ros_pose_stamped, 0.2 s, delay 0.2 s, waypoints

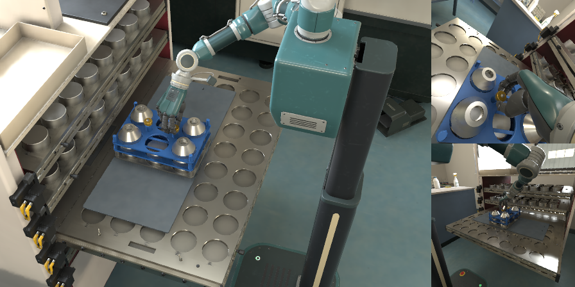R 453 -155 140, 0 5 -100, 22 97 5, 19, tips 14 31 123, 24 65 125, 6 65 124, -10 41 63, -21 40 56. Base. Camera -23 1000 1394, 19 -66 -73, -96 -29 1
pose: {position: {x: 0.4530, y: -0.1551, z: 0.1402}, orientation: {x: -0.111, y: -0.994, z: -0.023, w: 0.001}}
gripper: {position: 0.0194}
thumb: {thumb_x: 0.0137, thumb_y: 0.0306, thumb_z: 0.1234}
index: {index_x: 0.0241, index_y: 0.0651, index_z: 0.1246}
middle: {middle_x: 0.0062, middle_y: 0.0649, middle_z: 0.1241}
ring: {ring_x: -0.0097, ring_y: 0.0406, ring_z: 0.0625}
little: {little_x: -0.0208, little_y: 0.0396, little_z: 0.0563}
base: {forward: 0.0000, left: 0.0000, turn_left: 0.000}

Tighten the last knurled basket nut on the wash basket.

pose: {position: {x: 0.4527, y: -0.1536, z: 0.1404}, orientation: {x: -0.370, y: -0.928, z: -0.025, w: -0.011}}
gripper: {position: 0.0049}
thumb: {thumb_x: 0.0191, thumb_y: 0.0576, thumb_z: 0.1129}
index: {index_x: 0.0220, index_y: 0.0516, index_z: 0.1206}
middle: {middle_x: 0.0052, middle_y: 0.0529, middle_z: 0.1191}
ring: {ring_x: -0.0097, ring_y: 0.0406, ring_z: 0.0598}
little: {little_x: -0.0207, little_y: 0.0399, little_z: 0.0536}
base: {forward: 0.0007, left: 0.0006, turn_left: 0.001}
